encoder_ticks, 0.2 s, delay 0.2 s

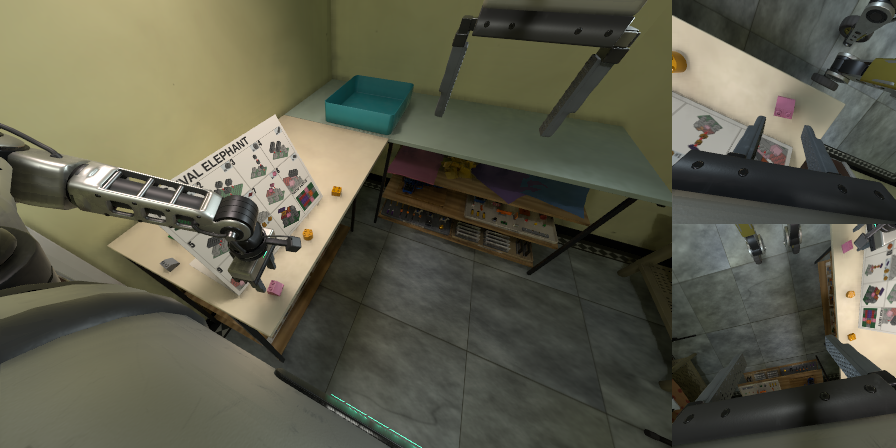R joints 104 11 -71 76 -81 114 -110, 445 -24 1219, 0 0 -100, 0 100 0, 110. L joints 67 77 -106 132 -121 67 -15, 263 288 854, 0 1 -100, -98 -22 0, 50. Torso joints 474. Base. Head 25 50. Camera 110 32 1342, 58 27 -77, 42 -91 0
3235,2176,1242,2918,1131,3348,792,110,2810,2923,844,3545,667,2805,1877,50,474,0,0,2048,2333,2617

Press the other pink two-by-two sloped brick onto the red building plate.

3234,2176,1242,2919,1131,3347,793,110,2830,2898,795,3525,648,2779,1897,50,474,0,0,2048,2333,2617
